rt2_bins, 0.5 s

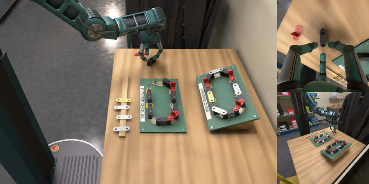R 499 262 55, 0 0 -100, 22 -98 0, 34, tips 0 -25 152, 22 13 153, -22 13 153. Base. Camera 398 -681 752, 4 71 -70, 100 -5 1

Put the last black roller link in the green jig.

0 128 129 118 128 128 128 196 128 128 128 128 128 128 128 128 128 128 128 128
